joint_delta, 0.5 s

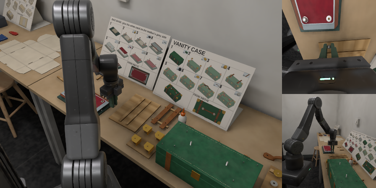R joints -66 40 94 0 46 130, 310 394 59, 0 -1 -100, 90 44 0, 12. Torso joints 426. Base. Camera 9 -428 834, 37 68 -64, 88 -48 0

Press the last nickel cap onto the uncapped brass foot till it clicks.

R436553405504539561488
